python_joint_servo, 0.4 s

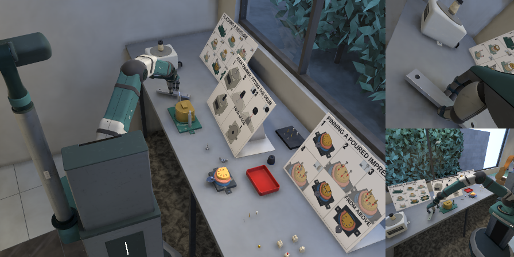R joints 38 49 76 18 0, 624 -429 827, 0 0 -100, 78 -62 0, 21, tips 15 28 124, 21 64 125, 4 64 125. Torso joints 527. Base. Camera -887 25 1940, 71 -26 -66, -35 -94 0
arm.servo_j([0.671, 0.853, 1.321, 0.320, -0.002])
arm.gripper.move(0.021)
arm.move_thumb(0.015, 0.028, 0.124)
arm.move_index(0.021, 0.064, 0.125)
arm.move_middle(0.004, 0.064, 0.125)
torso.move(0.527)
base.move(0.000, 0.000, 0.000)

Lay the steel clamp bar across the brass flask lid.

arm.servo_j([0.672, 0.775, 1.302, 0.416, -0.002])
arm.gripper.move(0.006)
arm.move_thumb(0.016, 0.045, 0.120)
arm.move_index(0.021, 0.053, 0.122)
arm.move_middle(0.004, 0.058, 0.123)
